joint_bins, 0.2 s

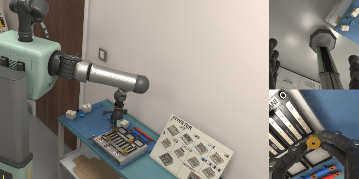R joints 72 74 -105 110 -61 -15 88, 376 -410 88, -1 -1 -100, 82 57 -1, 24, tips 0 -22 145, 23 20 146, 0 20 146, -23 99 132. L joints 150 37 -119 113 -84 46 -114, 438 209 547, 0 0 -100, 0 -100 0, 126, tips 0 76 145, 23 -74 147, 0 -74 147, -23 -74 147. Torso joints 922. Base. Camera -1084 -878 1239, 84 22 -49, 33 -93 14

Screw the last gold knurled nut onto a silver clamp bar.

128 128 128 128 128 128 128 34 128 130 128 128 127 128 128 127 128 128 128 128 128 128 128 128 128 128 128 255 128 128 128 128 128 128 128 128 128 128 128 128 128 128 128 128
